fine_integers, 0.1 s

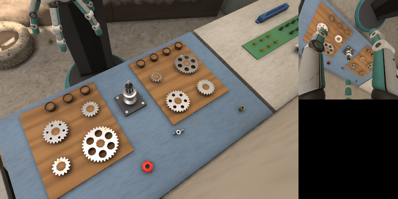R 515 -23 387, 0 0 -100, 0 100 0, 158, tips 0 -90 147, 85 -28 147, 53 73 147, -53 73 147, -85 -28 147. Base. Camera 1006 27 770, -43 20 -88, 33 94 5
51463,-2272,38673,-4,31397,-23,15810,0,-8980,14669,8547,-2789,14667,5294,7266,14667,-5292,7266,14668,-8545,-2789,14668,0,0,0

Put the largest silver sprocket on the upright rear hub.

51720,-2261,38563,-1,31402,-20,15810,0,-8980,14669,8546,-2789,14668,5293,7266,14668,-5293,7265,14668,-8546,-2789,14668,2809,233,10
